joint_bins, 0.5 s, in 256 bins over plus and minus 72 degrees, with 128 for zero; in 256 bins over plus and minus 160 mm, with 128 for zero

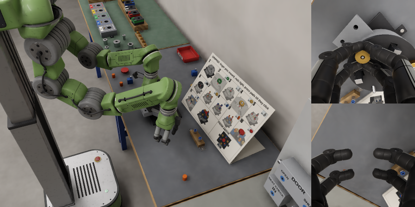R joints 30 -12 57 72 108 162 37, 425 -399 123, 0 0 -100, 76 65 0, 29, tips 18 -23 130, 18 23 131, -18 23 131, -18 -23 130. L joints -43 22 23 66 123 144 29, 450 -150 99, 0 0 -100, 74 68 0, 0, tips 19 5 146, 18 -5 146, -18 -6 146, -18 4 146. Torso joints 798. Base. Camera 135 -1057 1012, 25 67 -70, 94 -35 -1

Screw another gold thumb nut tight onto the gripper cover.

128 128 128 128 128 128 128 59 128 128 128 128 128 128 128 128 128 128 128 128 128 122 143 116 133 121 29 0 128 128 128 128 128 128 128 128 128 128 128 128 128 128 128 128
